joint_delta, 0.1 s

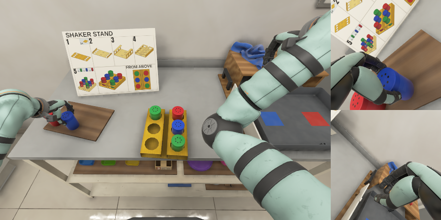R joints 78 -10 48 119 40 -165 34, 513 -290 1133, 14 -1 -99, 99 -5 14, 12, tips 13 27 104, 17 52 106, 3 52 105. L joints 20 48 3 103 71 -92 38, 513 392 891, 0 0 -100, -100 6 0, 40, tips 13 -13 104, 18 -65 105, 3 -65 105. Torso joints 246. Base. Head 0 42. Camera 140 1 1368, 65 0 -76, 0 -100 0

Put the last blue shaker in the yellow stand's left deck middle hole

R500500500500500500500501t500499500i500500499m500501500 L507508500503511489510484t505459483i499528491m500515495 B500500500
